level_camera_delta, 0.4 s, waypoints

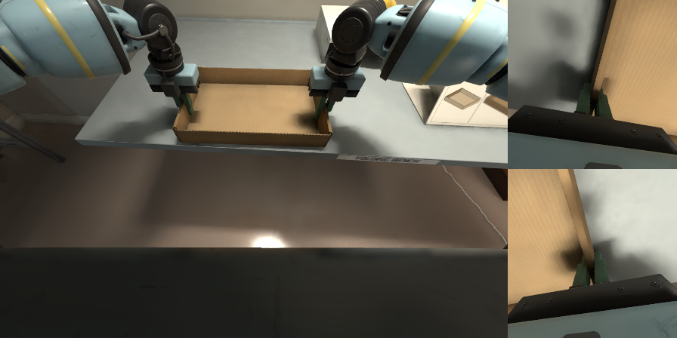R 189 360 386, 1 100 0, 100 -1 -4, 9. L -191 362 402, -1 100 0, 100 1 -5, 9. Base. Head 0 60. Camera 387, 0 87 50, 100 0 0

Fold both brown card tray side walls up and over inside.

R499504500500500501514 L500504501500500499515
